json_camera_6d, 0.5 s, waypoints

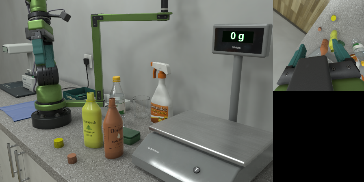R -290 -92 811, 14 99 -1, -1 1 100, 80. Camera 429, -2 -97 -26
{"arm": {"position": [-0.290, -0.092, 0.811], "rotation": [-0.991, 0.136, -0.017, -0.015, 0.014, 1.000], "gripper": 0.080}}

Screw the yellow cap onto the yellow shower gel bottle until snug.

{"arm": {"position": [-0.287, -0.024, 0.836], "rotation": [-0.524, 0.018, -0.852, -0.841, 0.149, 0.520], "gripper": 0.077}}
